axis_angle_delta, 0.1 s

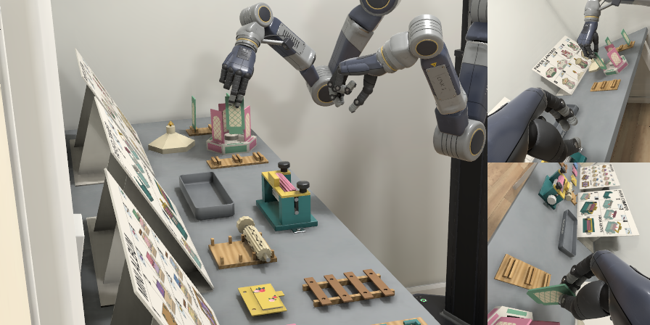R 506 -265 149, 29 -15 -95, 56 83 4, 0, tips 15 39 124, 24 54 126, 7 53 125, -10 41 58, -22 41 53. L 441 131 210, 17 -30 -94, -47 81 -34, 16, tips 15 -31 125, 23 -63 126, 7 -62 125, -10 -40 66, -21 -39 59. Base. Camera 1459 1535 630, -45 -84 -30, -87 48 -4

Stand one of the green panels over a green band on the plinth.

right position: -0.3 -0.7 0.1; rotation: 0.00 -0.02 1.00 8.5; thumb: 0.1 0.8 -0.3; index: -0.1 -0.4 -0.1; middle: -0.1 -0.3 -0.2; ring: 0.0 0.0 0.0; little: 0.0 0.0 0.0
left position: 0.0 0.0 0.0; gripper: 1.6; thumb: 0.0 0.0 0.0; index: 0.0 0.0 0.0; middle: 0.0 0.0 0.0; ring: 0.0 0.0 0.0; little: 0.0 0.0 0.0
base: 0.0 0.0 0.0
